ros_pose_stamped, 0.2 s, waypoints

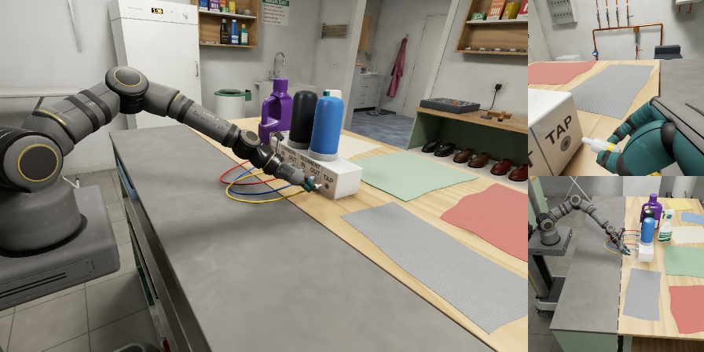R 665 -124 902, 76 -5 -64, -6 -100 1, 2, tips 14 30 104, 13 50 104, 5 38 52. Base. Camera 168 -606 1248, 52 74 -42, 83 -55 5
pose: {position: {x: 0.6652, y: -0.1244, z: 0.9023}, orientation: {x: 0.906, y: -0.028, z: 0.422, w: 0.017}}
gripper: {position: 0.0016}
thumb: {thumb_x: 0.0141, thumb_y: 0.0296, thumb_z: 0.1035}
index: {index_x: 0.0131, index_y: 0.0500, index_z: 0.1041}
middle: {middle_x: 0.0053, middle_y: 0.0376, middle_z: 0.0522}
base: {forward: 0.0000, left: 0.0000, turn_left: 0.000}

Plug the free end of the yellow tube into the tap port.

pose: {position: {x: 0.6794, y: -0.1255, z: 0.8939}, orientation: {x: 0.906, y: -0.006, z: 0.422, w: 0.007}}
gripper: {position: 0.0000}
thumb: {thumb_x: 0.0149, thumb_y: 0.0514, thumb_z: 0.0936}
index: {index_x: 0.0171, index_y: 0.0290, index_z: 0.0942}
middle: {middle_x: 0.0053, middle_y: 0.0378, middle_z: 0.0532}
base: {forward: 0.0000, left: -0.0001, turn_left: 0.000}
